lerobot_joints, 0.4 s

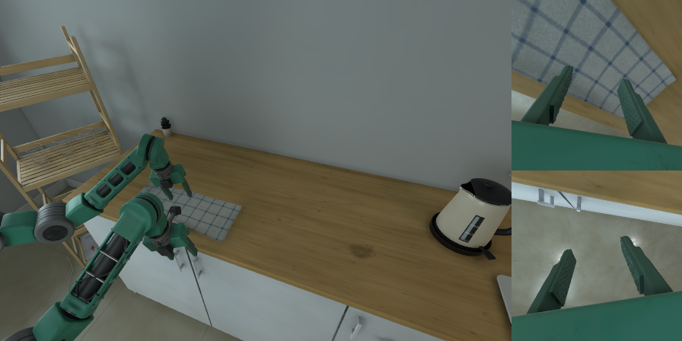R joints -25 22 34 67 122 141 82, 557 9 946, 23 5 -97, 90 -39 19, 65. L joints 4 22 38 61 125 143 8, 606 270 946, 19 0 -98, 90 -39 18, 65. Torso joints 234. Base. Camera 580 -512 1655, 31 71 -63, 91 -42 -3
{"right_j1.pos": -24.9, "right_j2.pos": 22.3, "right_j3.pos": 33.6, "right_j4.pos": 67.1, "right_j5.pos": 122.3, "right_j6.pos": 141.0, "right_j7.pos": 81.7, "right_grip.pos": 63, "left_j1.pos": 3.5, "left_j2.pos": 22.4, "left_j3.pos": 37.6, "left_j4.pos": 61.5, "left_j5.pos": 124.5, "left_j6.pos": 143.0, "left_j7.pos": 7.7, "left_grip.pos": 63, "t1.pos": 234.2, "forward.pos": 0.0, "left.pos": 0.0, "turn_left.pos": 0.0}

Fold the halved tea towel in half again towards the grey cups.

{"right_j1.pos": -32.8, "right_j2.pos": 36.6, "right_j3.pos": 22.1, "right_j4.pos": 58.8, "right_j5.pos": 129.9, "right_j6.pos": 132.7, "right_j7.pos": 106.9, "right_grip.pos": 66, "left_j1.pos": 5.7, "left_j2.pos": 30.6, "left_j3.pos": 34.6, "left_j4.pos": 51.4, "left_j5.pos": 125.4, "left_j6.pos": 140.2, "left_j7.pos": -3.4, "left_grip.pos": 66, "t1.pos": 234.3, "forward.pos": 0.0, "left.pos": -0.1, "turn_left.pos": 0.0}
